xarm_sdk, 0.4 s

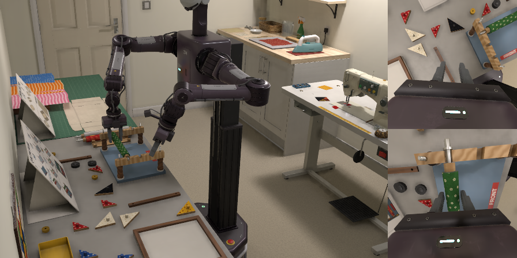R 484 -12 108, 0 -1 -100, -100 -2 0, 40. L 415 375 215, 37 -21 -91, -50 -87 0, 34. Base. Camera 869 1844 997, -36 -84 -41, -92 39 1
right.set_servo_cartesian([484.5, -11.6, 107.9, 179.9, -0.4, -88.6])
right.set_gripper_position(310)
left.set_servo_cartesian([414.9, 375.5, 214.7, 179.9, -25.0, -30.0])
left.set_gripper_position(260)
base.move(0.0, 0.0, 0.0)

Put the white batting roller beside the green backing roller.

right.set_servo_cartesian([482.6, -11.8, 129.3, 180.0, -0.2, -88.1])
right.set_gripper_position(314)
left.set_servo_cartesian([415.0, 375.8, 214.5, 179.8, -25.1, -30.0])
base.move(0.0, -0.1, 0.0)
